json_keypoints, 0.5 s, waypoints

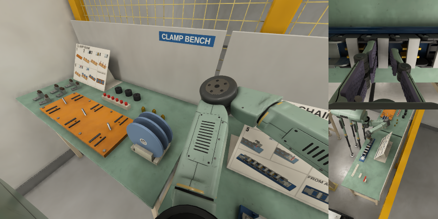R 372 -283 62, 3 0 -100, -11 -99 0, 22. Base. Head 25 40. Camera 233 36 490, 69 32 -64, 42 -91 0
{"arm": {"points": [367.9, -283.0, 181.8, 374.3, -262.3, 61.9, 369.6, -304.4, 61.9]}, "base": [0.0, 0.0, 0.000], "head": [0.437, 0.698]}

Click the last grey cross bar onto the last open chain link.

{"arm": {"points": [359.6, -283.6, 217.1, 366.1, -257.6, 97.1, 360.2, -310.7, 97.1]}}
